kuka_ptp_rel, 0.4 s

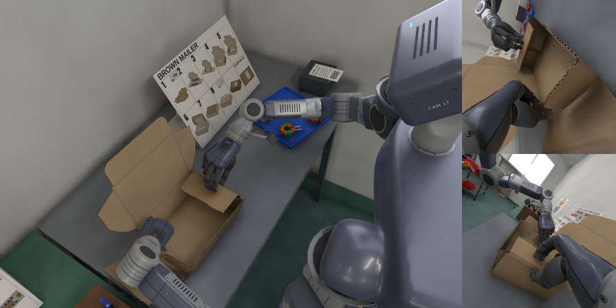R joints 48 53 -81 90 102 -55 -58, 473 -22 85, 8 43 -90, 15 89 43, 27, tips 15 26 124, 24 67 125, 7 69 125, -10 40 66, -21 39 60. L joints 53 41 -59 86 70 -73 -90, 549 198 46, 51 -2 -86, 0 100 -2, 0, tips 17 -40 124, 17 -51 125, 6 -45 63, -10 -43 56, -22 -42 51. Torso joints 558. Base. Camera 105 477 922, 35 -56 -75, -88 -47 -6

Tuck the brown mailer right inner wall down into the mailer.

R: PTP_REL {A1 0.09, A2 -0.03, A3 -0.04, A4 0.11, A5 -0.04, A6 0.01, A7 0.02}
R: GRIP(12.2)
R: SET_thumb({thumb_x -0.1, thumb_y 1.0, thumb_z -0.1})
R: SET_middle({middle_x 0.0, middle_y -1.2, middle_z -0.4})
L: PTP_REL {A1 -0.21, A2 1.13, A3 0.70, A4 1.18, A5 0.38, A6 -1.19, A7 1.63}
L: SET_thumb({thumb_x -1.6, thumb_y 25.7, thumb_z 9.8})
L: SET_index({index_x -4.9, index_y -23.8, index_z 10.5})
